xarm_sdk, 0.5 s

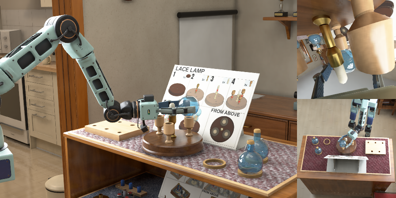R 762 -14 165, 92 -40 2, 40 92 1, 96. Camera -153 -1380 546, 47 86 -21, 87 -48 -2
arm.set_servo_cartesian([761.8, -14.0, 164.8, 17.4, 88.9, -5.9])
arm.set_gripper_position(593)

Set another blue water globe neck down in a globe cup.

arm.set_servo_cartesian([745.0, -26.0, 240.2, -87.1, 79.5, -110.3])
arm.set_gripper_position(617)
